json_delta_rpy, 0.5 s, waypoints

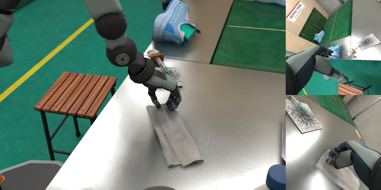R 448 -340 21, 0 0 -100, 97 -25 0, 15, tips 13 27 104, 18 54 105, 3 55 105, -10 55 102. L 434 -49 235, 0 0 -100, -100 0 0, 81, tips 13 10 103, 18 -89 104, 3 -89 105, -11 -90 102. Camera 130 -946 543, 32 75 -58, 90 -43 -5

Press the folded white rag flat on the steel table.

{"right": {"position": {"x": 0.0, "y": -0.2, "z": -5.9}, "grip": 0.22, "thumb": {"thumb_x": -0.1, "thumb_y": -3.1, "thumb_z": 0.6}, "index": {"index_x": 0.5, "index_y": 0.8, "index_z": 0.1}, "middle": {"middle_x": 0.0, "middle_y": 0.5, "middle_z": 0.1}, "ring": {"ring_x": 0.0, "ring_y": 0.1, "ring_z": 0.0}}, "left": {"position": {"x": 0.0, "y": 0.0, "z": 0.1}, "rotation": {"roll": -0.1, "pitch": -0.1, "yaw": 0.0}}}
